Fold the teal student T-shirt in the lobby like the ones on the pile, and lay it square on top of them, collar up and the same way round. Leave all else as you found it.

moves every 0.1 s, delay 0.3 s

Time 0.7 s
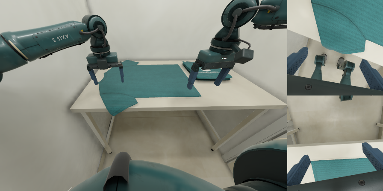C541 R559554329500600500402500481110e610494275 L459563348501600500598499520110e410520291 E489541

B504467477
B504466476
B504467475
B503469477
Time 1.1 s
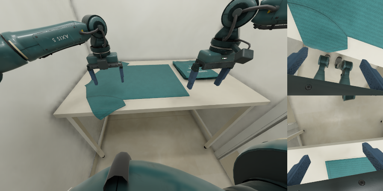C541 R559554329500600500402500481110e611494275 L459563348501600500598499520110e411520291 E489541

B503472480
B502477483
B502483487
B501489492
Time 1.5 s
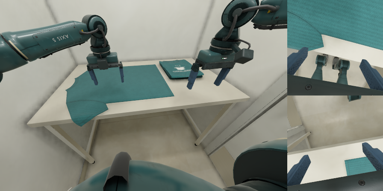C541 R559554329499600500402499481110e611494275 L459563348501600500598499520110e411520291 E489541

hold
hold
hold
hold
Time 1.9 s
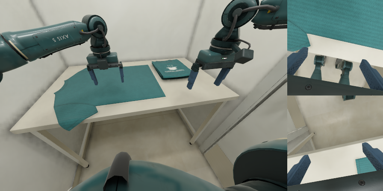C541 R559554329499600500402499481110e611494275 L459563348501600500598499520110e410520291 E489541

hold
hold
R500496500e500497500 L500497500e500497500
R500491500e500491500 L500491500e500491500
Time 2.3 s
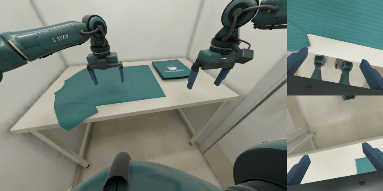C541 R559554329499600500402500481110e611494275 L459563348501600500598499520110e411520291 E489541

R500484500e500484500 L500484500e500484500
R500479500e500480500 L500478500e500479500
R500474500e499477499 L500474500e501477500
R500475500e499478499 L500475500e501477500
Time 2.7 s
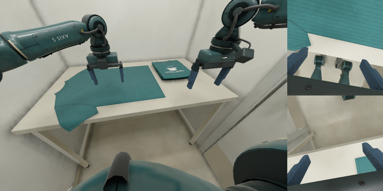C541 R559554329499600500402500481110e611495275 L459563348501600500598499520110e411521291 E489541

R500478500e500479500 L500478500e500479500
R500480500e500480500 L500480500e500479500
R500480500e500480500 L500480500e500480500
R500480500e500480500 L500480500e500480500
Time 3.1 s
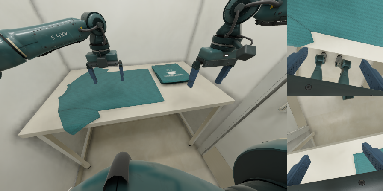C541 R559552329500600500402500481110e611493275 L459561348501600500598499520110e411519291 E489541

R500480500e500480500 L500480500e500480500
R500481500e500480500 L500480500e500480500
R500481500e500480500 L500481500e500480500
R500481500e500480500 L500481500e500480500
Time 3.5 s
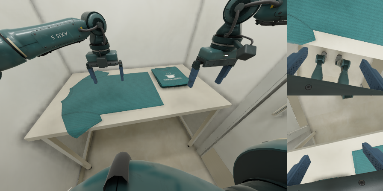C541 R559552329500600500402500481110e611494275 L459561348501600500598499520110e411520291 E489541

R500481500e500480500 L500480500e500480500
R500481500e500481500 L500481500e500481500
R500483500e501482501 L500483500e499482500
R500488500e501483501 L500488500e498484500
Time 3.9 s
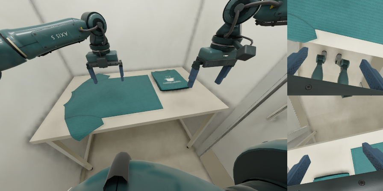C541 R559552329499600500402500481110e611493275 L459561348501600500598499520110e411519291 E489541

R500494500e501490501 L500494500
hold
hold
hold
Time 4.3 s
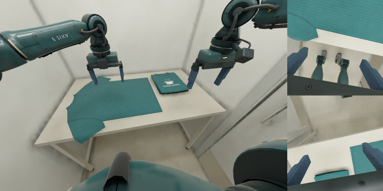C541 R559554329500600500402500481110e611494275 L459563348501600500598499520110e411520291 E489541

R500499500 L500499500
hold
B502497500
B506489500
B511480500
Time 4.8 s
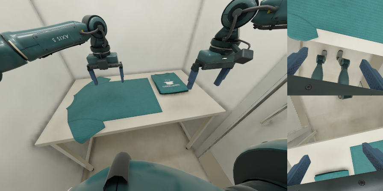C541 R559554329500600500402500481110e611494275 L459563348501600500598499520110e411520291 E489541

B515474500
B517472500
B516473501
B513478501
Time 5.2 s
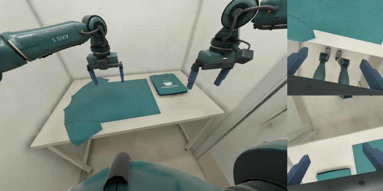C541 R559554329500600500402500481110e611494275 L459563348501600500598499520110e411520291 E489541

B508486500
B503494500
hold
hold
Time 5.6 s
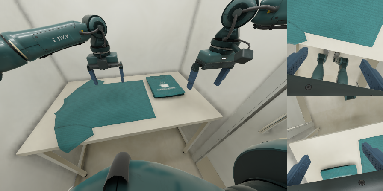C541 R559554329499600500402499481110e611494275 L459563348501600500598499520110e410520291 E489541

hold
hold
hold
hold
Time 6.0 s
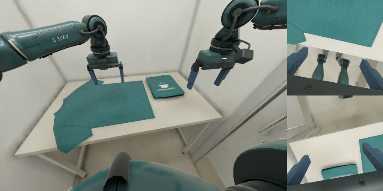C541 R559554329500600500402500481110e611494275 L459563348501600500598499520110e411520292 E489541

hold
R502500500500501500500
R505501501500504501500
R510502502500507501500
R516503503501511502500
R521505503501515502500
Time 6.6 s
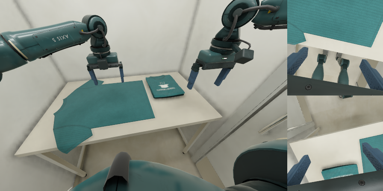C541 R560554329499600500401499484110e612495275 L459563348501600500598499520110e411520291 E489541

R525507502500519503500
R528510502499522504500
R529515501499524505500
R529520500498526506500
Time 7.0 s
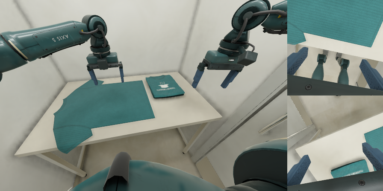C541 R568557330496600501400496506110e617500271 L459563348501600500598499520110e411520291 E489541

R526525499496527506500
R522530498494528507500
R516536497492528507500
R507541497491527507500e510546499
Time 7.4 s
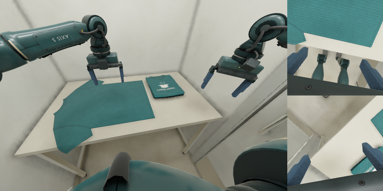C541 R579564330488599501408488538110e624510266 L459563348501600500598499520110e411520291 E489541

R498545498489526507500e507551504
R487547499488524506500e502552509
R477546500487521505500e496551515
R468543504487518505500e490547522
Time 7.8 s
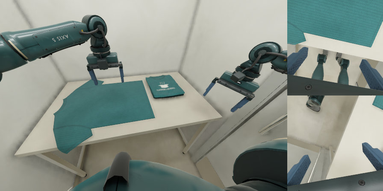C541 R584580329476597496434487574110e630528264 L459563348501600500598499520110e411520291 E489541

R461538509489514504500e485542527
R456534513491511503500e481536530
R453528516493509502500e477528533
R451523517495507500500e474520536
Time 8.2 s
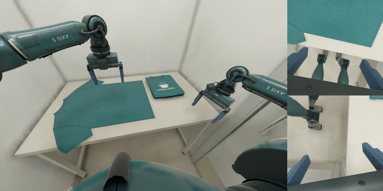C541 R573600330466593486459499591110e628549270 L459563348501600500598499520110e411520291 E489541

R450520516496505498500e472514537
R451516516497503496500e469508538
R453512515499502494500e468501537
R456508514500502493500e468495535
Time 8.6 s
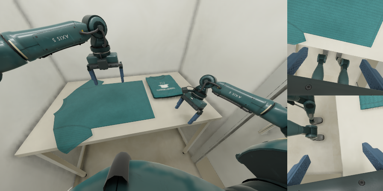C541 R552612337463591480471509595110e618563285 L459563348501600500598499520110e411520291 E489541

R460506513502502491500e468492532
R465504514504501490500e468489529
R470502514505501490500e470485525
R475499514506501491500e472483522
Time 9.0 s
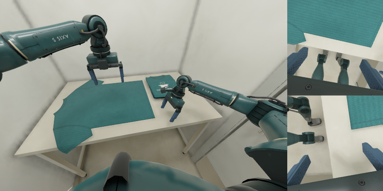C541 R530617344474594480475513596110e601563304 L459563348501600500598499520110e411520291 E489541

R480498513507501491500e475483518
R484498512507501491500e477483515
R488497512506501492500e480483512
R491496511506501494500e484486509
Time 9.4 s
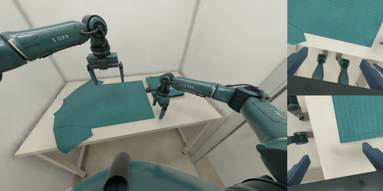C541 R519617350488599489478508597110e588556314 L459563348501600500598499520110e411520291 E489541

R493496509505501495500e486490507
R496497507504501496500e490491505
R497498504e494494503
R499499502501500499500
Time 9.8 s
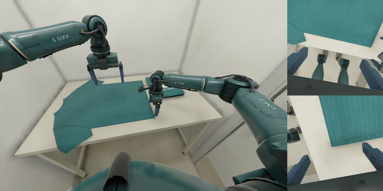C541 R515616354497600497480503598110e582551318 L459563348501600500598499520110e411520291 E489541

hold
hold
R499500500500500500460 L499501500500500500460
R500501500500500500460 L496504498500497500460
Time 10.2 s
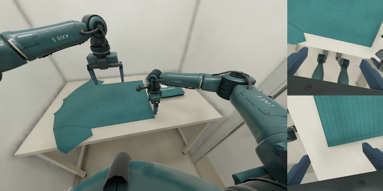C541 R514615356500600500481500598110e578548319 L459563348501600500598499520110e411520291 E489541

R500502500500500500460 L492509495500494500460
R500503499500500500460 L485515492500490500460
R500503499500500500460 L480520489500486500460
R500504500500500500467 L477523487500483500468
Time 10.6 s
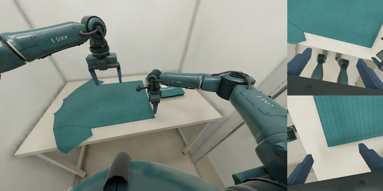C541 R514615356500600500481500598087e578548319 L458565347501600500597499524086e409520290 E489541

R500504500 L475525486500482500500
R499504500 L475525486500483500500
R499504500 L475524486500483500500
R500505500 L476525486499482500500
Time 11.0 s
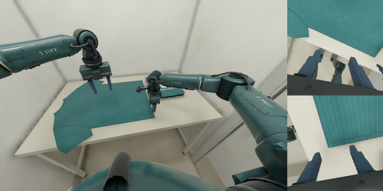C541 R514617356500600500481500598051e578549319 L448575342501600500588499547050e398525285 E489541

R501505500 L475525486499482500500
R500504500 L475525486500482500500
R500504500 L475525486500482500500
R500505500 L476525486500482500500
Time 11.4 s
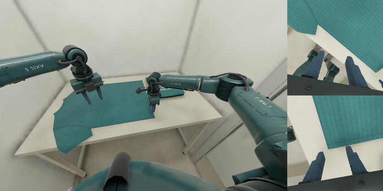C541 R513619356500600500481500598045e578550319 L437586335501600500573500569045e388530278 E489541

R500505501 L476525486500483500500
R500504500 L475525486500483500500e486507482
R500504500 L475525487500482500500
R500504500 L476524486500482500500
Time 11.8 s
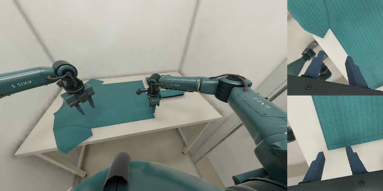C541 R514621356500600500481500598045e578551319 L428595330500600500554500584045e382534272 E489541

R500505500 L475525486500482500500
R499505500 L475525486500482500500
R499505499 L475525486500482500500
R500504499 L476525487500483500500
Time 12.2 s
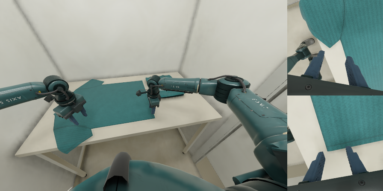C541 R513623356500600500481500598045e577552319 L415608323500600500527500596045e375539261 E489541

R500504500 L476525487500483500500
R500504500 L476524487500483500500
R500504500 L478521488500485500500
R500503500501500501500 L484516491500488500500
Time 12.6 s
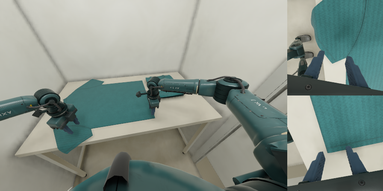C541 R513625356500600500481500598045e577553319 L404619317500600500500500600045e371543253 E489541

R500502500 L490510494500492500500
R500501500500500500500 L495505497
hold
R500500500
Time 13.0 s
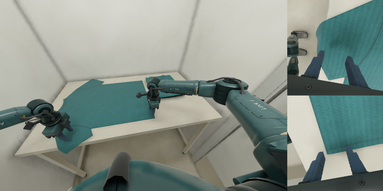C541 R513627356499600501481499598045e577554319 L397626313500600500482500598045e369545248 E489541

L500500500
hold
R501504501 L500504501
R501508501 L499508503
R501511501 L499511504499499501500
R501511501 L499511504
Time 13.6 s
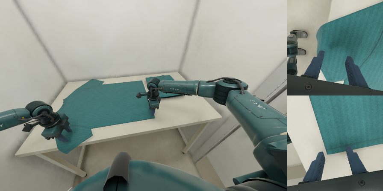C541 R513627356500600500481500598045e577554319 L397627313500600500481500598045e369546248 E489541

R502511501 L499511504
R502509502 L500509503
R501505501 L500505502
hold
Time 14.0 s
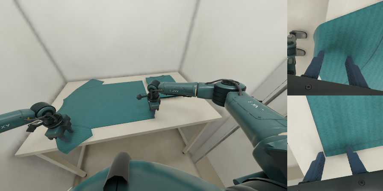C541 R514632356500600500481500598045e576556319 L396632314500600499480501598045e371548251 E489541

hold
R500500500
hold
R500502500 L500501500
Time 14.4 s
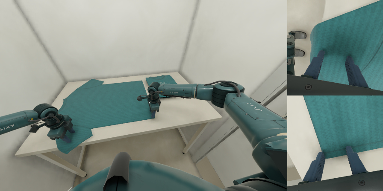C541 R514633356500600500481500598045e576557318 L396634315499600499480501598045e371548251 E489541

R500503500 L500503500
R500503500 L500504500
R500503500 L500503500
R500503500 L500503500
R500503500 L500503500
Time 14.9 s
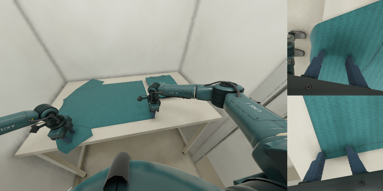C541 R514634356500600500481500598045e576557318 L396635315500600499480501598045e371549252 E489541

R500503500 L500503500
R500504501 L500503500
R500504501 L500503500
R500503500 L500504500
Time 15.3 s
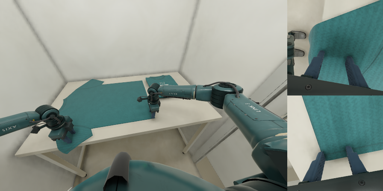C541 R514636356500600500481500598045e576558318 L396636315499600499480501598045e371549252 E489541

R500503500 L500504500
R500504500
hold
hold
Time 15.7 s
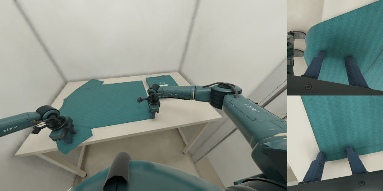C541 R514637357500600501481499598045e575559319 L396637315499600500480500598045e371549252 E489541

hold
R500504500499500500493 L500504501500500500493
R500504502 L499503502
R499503503499500500490 L499503503500500500490
R499503503499500500494 L499503503
R499504503500500500490 L500503503499500500492
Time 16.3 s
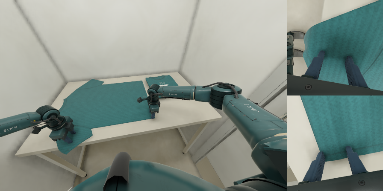C541 R514637357500600501481499598041e575559319 L396637316499600500480500598039e371549253 E489541

R499504503 L500504504
R500503502499500499495 L499503503500500500494
R499504503 L499503503
R499504503499500500494 L499504503500500500494
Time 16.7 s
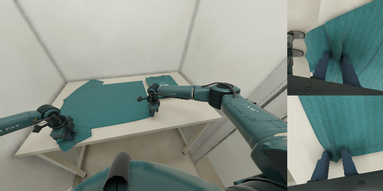C541 R514637359500600501481499598025e574559319 L396637317499600500480500598026e372550254 E489541

R500503504 L499504504
R500504504500500500493 L499503504499500500493
R499504506500500500493 L498504506499500500493
R499504505 L499504505
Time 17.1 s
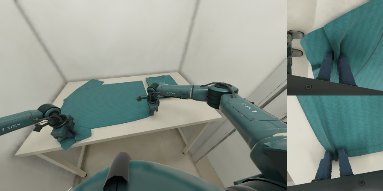C541 R513637360500600500481500598014e572559319 L395637319499600500480500598014e372550255 E489541

L499503502500500500495
R500503501
L500504500
hold
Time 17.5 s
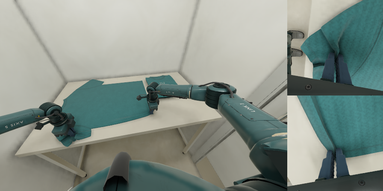C541 R513637362500600500481500598006e571559320 L395637320499600500480500598003e373550256 E489541

hold
R500501499 L500501499
R501498498 L500498497
R501494496 L500495495500501499500
R501491494 L501491493
R502493491 L502492491
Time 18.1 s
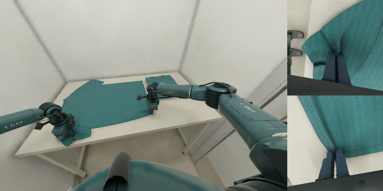C541 R513637361500600500481500598006e571559319 L395636320499600500480500598003e373550256 E489541

R503496489499500500495 L502496489
R503498487 L502499487
R502499486 L502499486
R503499484 L503499484
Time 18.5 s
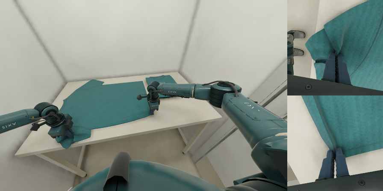C541 R514634358500600500481500598006e575557319 L396633316500600500481500598003e371548251 E489541

R504499482 L504499482
R504499480 L504499479
R504500478 L504499478
R505500476 L505500477
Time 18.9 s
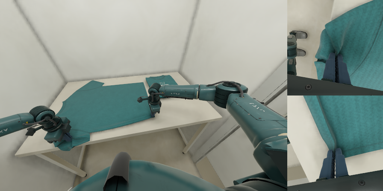C541 R516633351500600500481500598004e580557317 L397633309500600500481500598003e369548246 E489541

R505500475 L505500475
R505500473 L505500473
R506500472 L505500471
R505499472 L505500471
